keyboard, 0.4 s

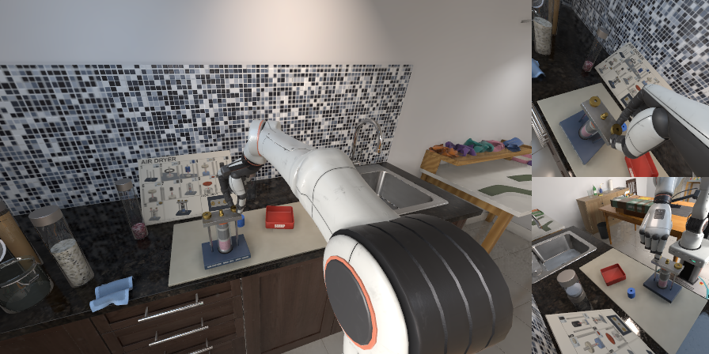R -102 420 603, 1 100 1, -67 0 74, 11, tips 22 44 176, 22 88 178, 9 64 89, -14 61 79, -31 59 72. Camera 618, 0 46 89, 100 0 0

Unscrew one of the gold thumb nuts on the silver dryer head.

> a1 w1 q29 x11
